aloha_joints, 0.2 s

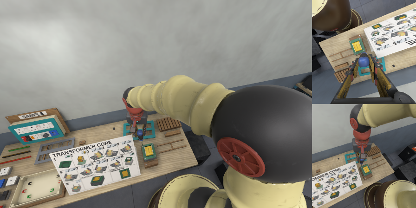R joints -25 -10 28 110 0 52 41, 416 180 1045, 0 0 -100, 28 96 -1, 31. Torso joints 198. Base. Camera 51 176 1687, 64 -15 -75, -22 -97 0
[-0.436, -0.170, 0.495, 1.918, -0.003, 0.900, 0.718, 0.23, 0.198, 0.000, 0.000, 0.000]

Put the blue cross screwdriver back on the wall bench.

[-0.436, -0.170, 0.495, 1.918, -0.004, 0.900, 0.719, 0.19, 0.198, 0.000, 0.000, 0.000]
